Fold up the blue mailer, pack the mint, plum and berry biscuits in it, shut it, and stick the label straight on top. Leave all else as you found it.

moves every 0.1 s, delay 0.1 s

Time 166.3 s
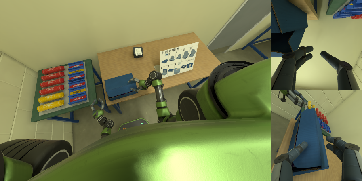C566 R490682341409537517482424563047t500468645i512532646m488532646e550656257 L416692310480492598403489479020t500519645i512482647m488482647e443647190

R502532496508499501500
R502527495509500502500t500497502i500501501m500501501
R501522495509500502500t500492503i500503501m500503501
R501515497t500491503m500504501 L500500500
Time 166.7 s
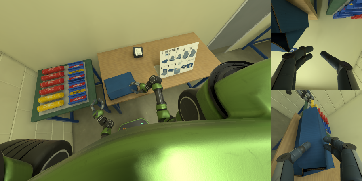C566 R491692339407533519482418555036t500474644i512527646m488527646e550656252 L416692310480492598403489479020t500519645i512482647m488482647e443647190

Rm500502500
R500502500501501500500t500496501m500501500
hold
R499500500
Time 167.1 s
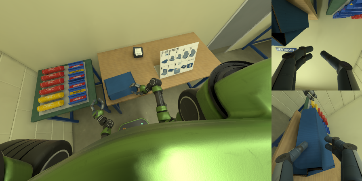C566 R491695338407532520483416552045t500467646i512529647m488530647e550656251 L416692310480492598403489479020t500519645i512482647m488482647e443648189

Rt500499500
Rt500500499
R499500499t500501499 B501499500
R499500497 B503498500
